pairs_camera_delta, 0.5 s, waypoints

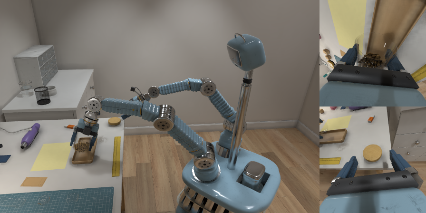R -222 38 1430, -84 55 3, -26 -44 86, 94. L -377 185 1147, -39 89 23, 90 31 31, 78. Camera 738, 2 -90 -44

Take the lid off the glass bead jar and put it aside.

R: position x=+71 y=-54 z=+30 rotation rx=+1.4 ry=+8.0 rz=-5.1 | L: position x=-1 y=-5 z=+5 rotation rx=-10.7 ry=+0.3 rz=-1.1 grip=-10
